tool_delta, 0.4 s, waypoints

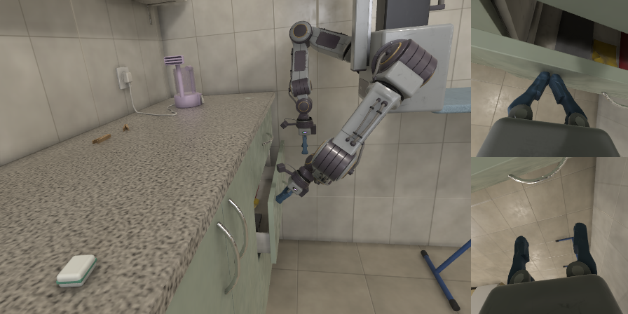R 251 401 1194, 0 100 1, 20 -1 98, 72. L 113 502 961, -68 72 14, 20 0 98, 0. Base. Camera 1115, -3 33 94, 100 9 0

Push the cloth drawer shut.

R501501500 L536500534500509500501 B500499500
